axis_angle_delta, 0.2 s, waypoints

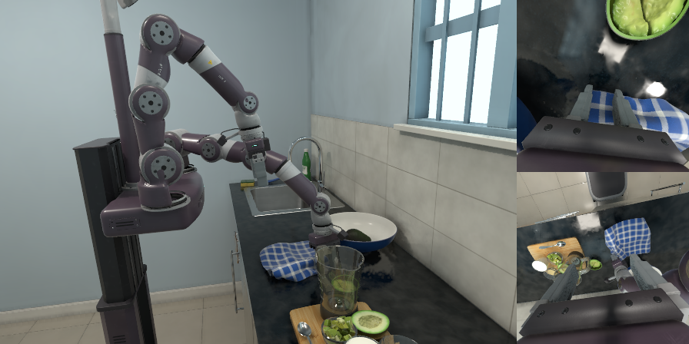R 331 -124 1272, 14 0 -99, 0 100 0, 94. L 554 -78 921, 6 -11 -99, -96 -27 -2, 38. Camera 213 -1038 1513, 12 96 -24, 99 -14 -6

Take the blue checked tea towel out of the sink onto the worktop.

right position: 0.0 0.1 0.0; rotation: -0.20 0.97 -0.09 0.9
left position: 0.0 0.0 -0.4; rotation: 0.95 -0.22 -0.22 0.8
